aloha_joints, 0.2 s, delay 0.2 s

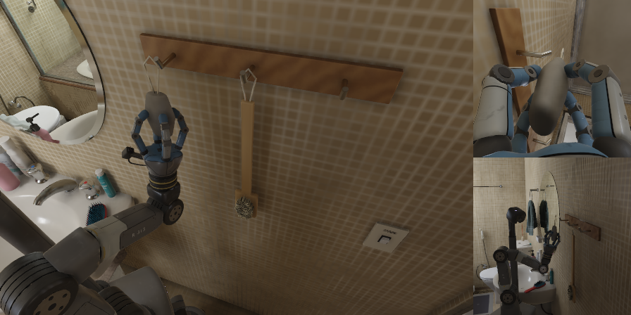R joints -30 -14 130 -5 -99 59, 264 160 1453, 22 21 95, 2 -98 21, 37, tips 0 -24 122, 26 0 123, 0 26 123, -25 0 123. Torso joints 180. Camera 214 -292 1781, 29 63 -72, 90 -44 -2
[-0.515, -0.242, 2.272, -0.080, -1.732, 1.025, 0.29, 0.000, -0.024, 0.122, 0.026, 0.000, 0.123, 0.000, 0.026, 0.123, -0.025, 0.000, 0.123, 0.180]

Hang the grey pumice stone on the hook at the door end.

[-0.263, -0.199, 2.233, -0.152, -1.763, 1.252, 0.17, 0.000, -0.012, 0.117, 0.006, 0.000, 0.114, 0.000, 0.006, 0.114, -0.006, 0.000, 0.114, 0.180]
